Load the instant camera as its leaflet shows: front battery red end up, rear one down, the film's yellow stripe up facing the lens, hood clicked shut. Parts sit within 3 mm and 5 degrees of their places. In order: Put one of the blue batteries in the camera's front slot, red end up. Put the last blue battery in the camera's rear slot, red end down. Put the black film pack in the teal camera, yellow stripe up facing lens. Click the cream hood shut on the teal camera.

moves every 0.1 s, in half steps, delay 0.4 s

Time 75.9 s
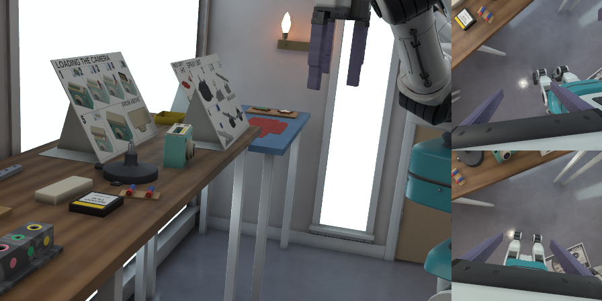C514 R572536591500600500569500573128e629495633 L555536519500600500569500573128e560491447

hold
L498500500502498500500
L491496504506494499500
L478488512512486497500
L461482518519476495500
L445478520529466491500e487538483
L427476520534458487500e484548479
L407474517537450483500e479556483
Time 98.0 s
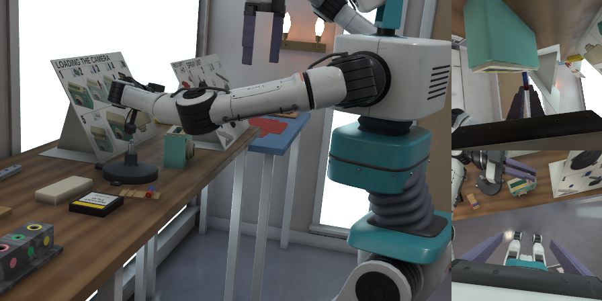C514 R525536609500600500555500583128e574495660 L478575641557524579419501558013e490555531

L500510500
L500522500
L500528500
L500528500
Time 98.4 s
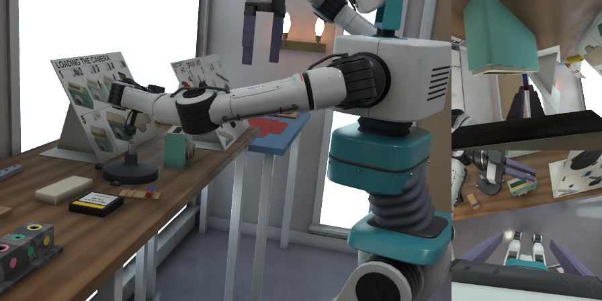C514 R525536609500600500555500583128e574495660 L478576641557524579419501558013e490556531

L500524500
L500518500500500500515
L500508500500500500512
hold
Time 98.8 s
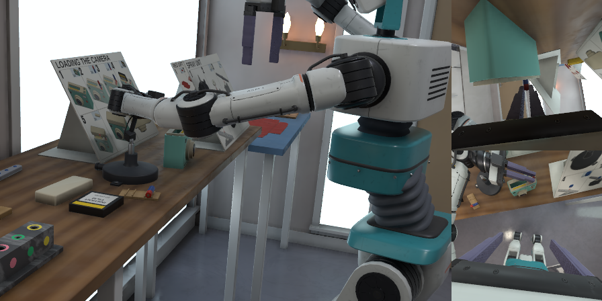C514 R525536609500600500555500583128e574495660 L478580641557524579419501558013e491557532

L500500500
hold
hold
hold
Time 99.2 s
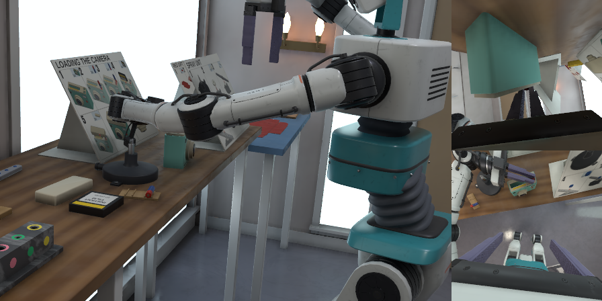C514 R525536609500600500555500583128e574495660 L478583641557524579419501558021e491559533

hold
L496488494
L491474487
L488460471498500500500
L489458459494500500504
L493470452482498505500
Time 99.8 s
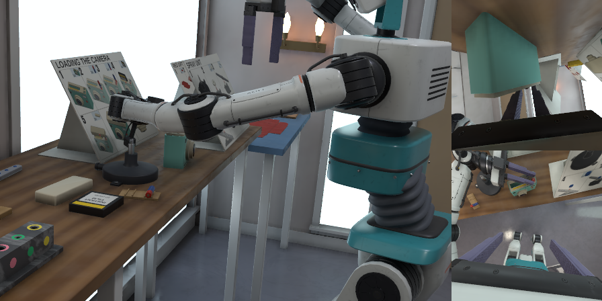C514 R525536609500600500555500583128e574495660 L478583640557524579419501558025e491559533

L496484450471496508500
L498492446465496509500
L500500444463496509500
L502504444463496511500
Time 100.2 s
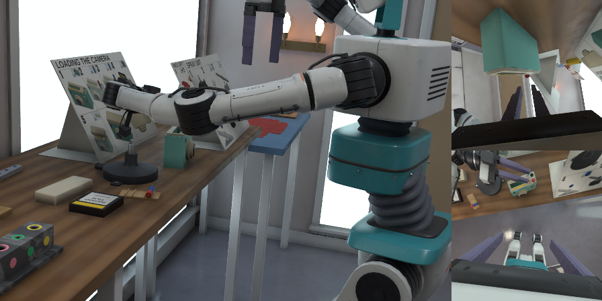C514 R525536609500600500555500583128e574495660 L476575633556527578418502558025e489555527

L504506442465496511500
L504506442465496511500
L502510442463496513500
L502514442463496513500
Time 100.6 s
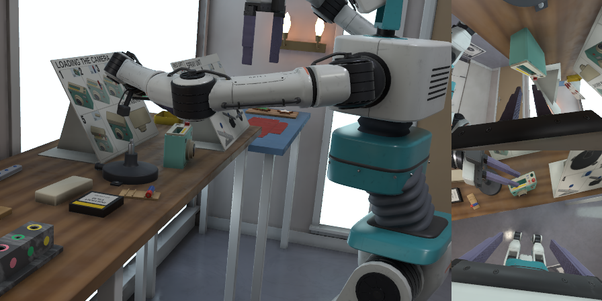C514 R525536609500600500555500583128e574495660 L475574622550551570416511553029e488545516

Re500498500 L502518442465496511500e503464484
L498522440465496513500
L492524442465496515500
L488524443463494513500
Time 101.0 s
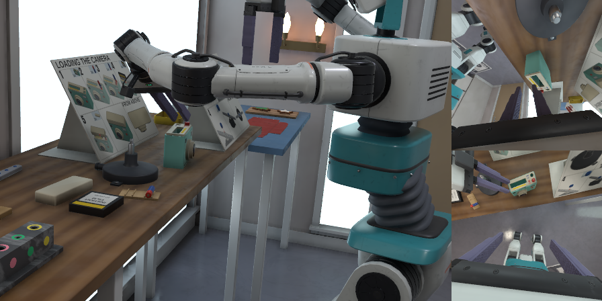C514 R525536609500600500555500583128e574495660 L476576609542573554413517546029e488537510

L486520441465492513500
L486518441465494515500
L484516439465494515500
L484514439465492515500
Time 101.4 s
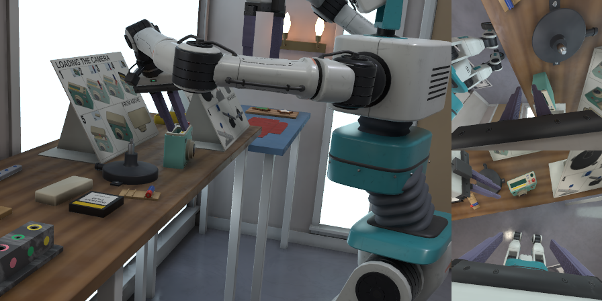C514 R525536609500600500555500583128e574495660 L475581596532588534409519537029e488530507

L484514439465492517500
L484516441465492517500
L484518441465490515500
L484522443467490514500
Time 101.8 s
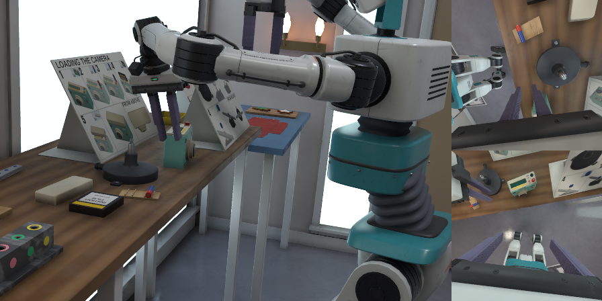C514 R525536609500600500555500583128e574495660 L471585582521597511405517527029e489526507

L484526445467490516500
L488532449467490516500e496496522
L491536457467490514500
L494534470475490512500
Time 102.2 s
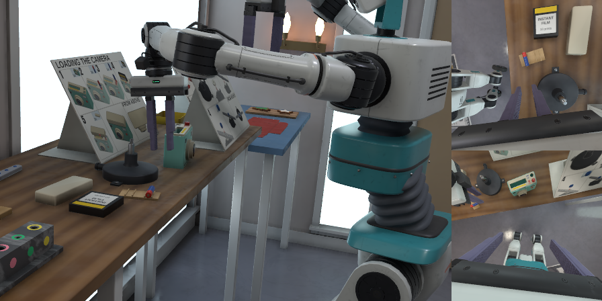C514 R525536609500600500555500583128e574495660 L467588569509599486402511516029e489524508

L497532482482494507500
L499524490490498505500
L500518496
L500510500
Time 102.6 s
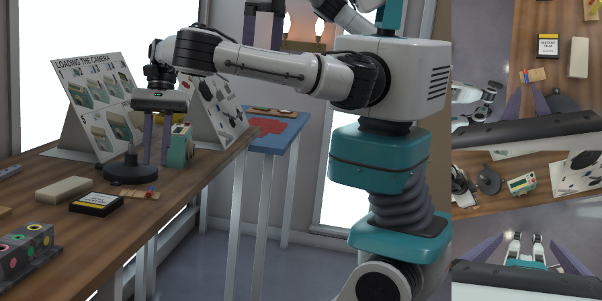C514 R525536609500600500555500583128e574495660 L465596559500593463400502506029e488524512

hold
L500500500
hold
hold
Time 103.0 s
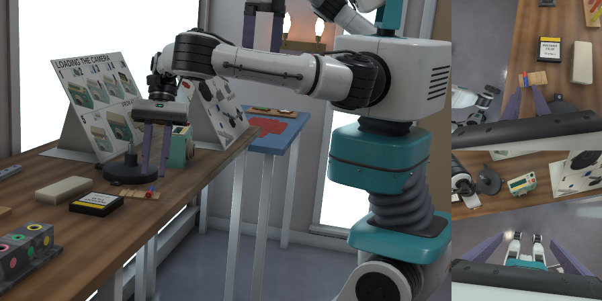C514 R525536609500600500555500583128e574495660 L464600557498590457400499504029e487526515

L500512498
L502524496502498498500
L502530494
L500528494
L500522496
L500516496
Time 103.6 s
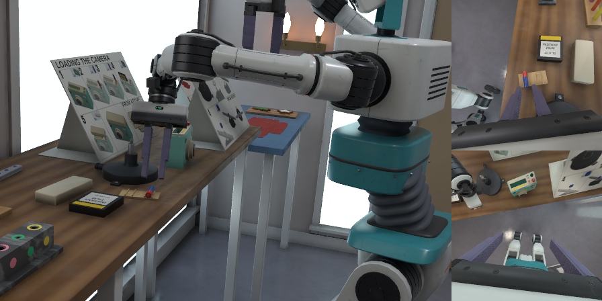C514 R525536609500600500555500583128e574495660 L465602557498591458400500504029e487526514

hold
hold
L500500502500500500495
hold
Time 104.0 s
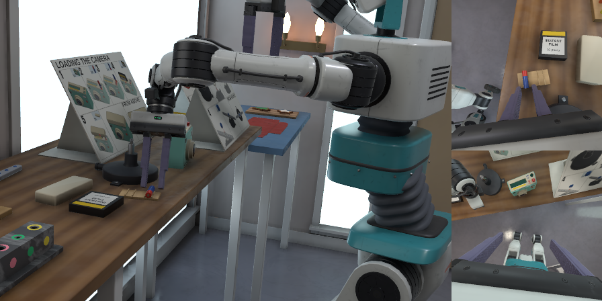C514 R525536609500600500555500583128e574495660 L465608555499591458400500503029e487529514

L500500500
hold
hold
L500500500500500500495
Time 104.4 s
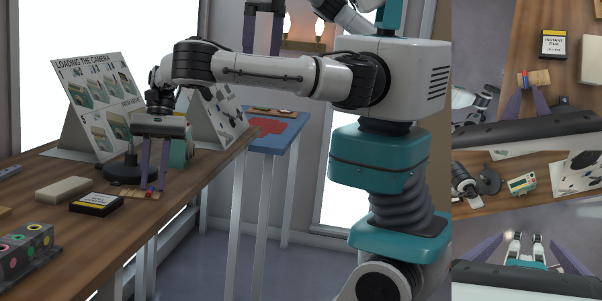C514 R525536609500600500555500583128e574495660 L465608555499591458400500503029e487530514

hold
L500500500500500500495
hold
L500500500500500500496
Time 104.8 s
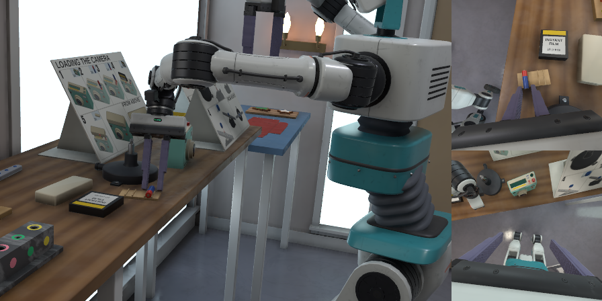C514 R525536609500600500555500583128e574495660 L465608555499591458400500503019e487530514

hold
L500500500500500500496
L500500500500500500505
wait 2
L500486500
L500468500
L500450504502502498500
L501440512506504496500
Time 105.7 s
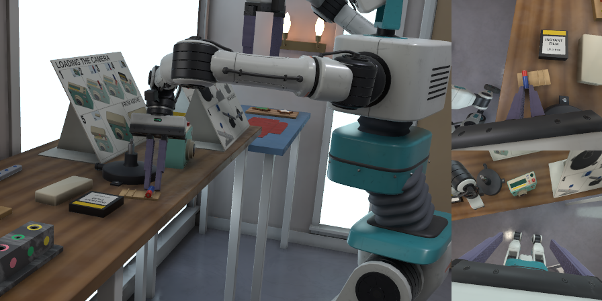C514 R525536609500600500555500583128e574495660 L464609555499591458400500503013e487530514

L504436526515506491500
L505438542527510486500
L506444556531510484500
L507452564533510482500
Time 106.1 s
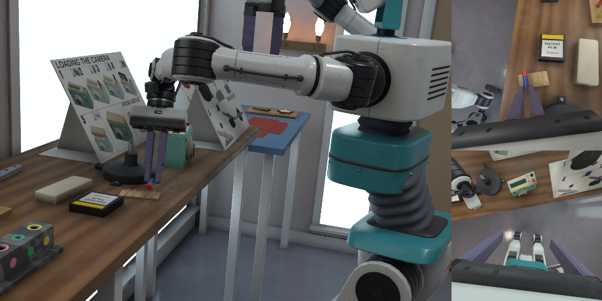C514 R525536609500600500555500583128e574495660 L464602556499591459400501504013e487527513

L507460572533510482500
L507466576533510484500e499494514
L507470576533510486500e499496514
L507468576535508485500
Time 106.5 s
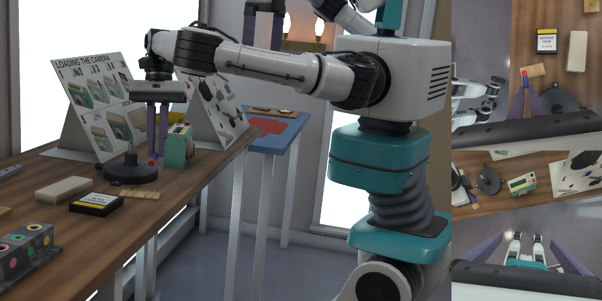C514 R525536609500600500555500583128e574495660 L466589564506597475401509511013e488523511

L507468574535508485500
L507470574535508485500
L507470574535506487500
L505468570535506487500
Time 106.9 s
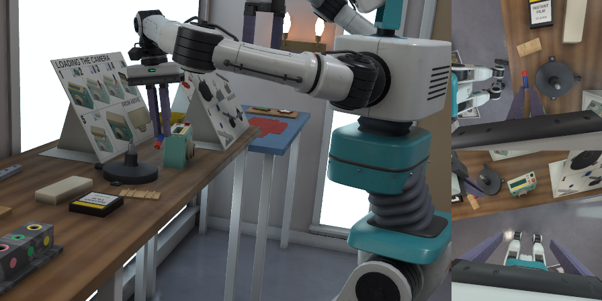C514 R525536609500600500555500583128e574495660 L467581580518598499404517522013e488522514

L505468570535508489500
L505468570537506489500
L505472570537506489500
L503478570535506489500
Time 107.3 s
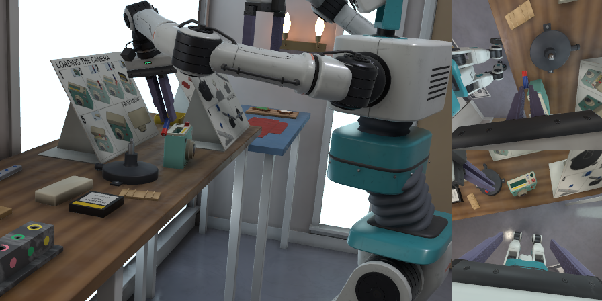C514 R525536609500600500555500583128e574495660 L469573597529593523408521533013e487524518

L503482570535506491500
L505486570537506491500
L505488568537506491500
L503492566537506491500
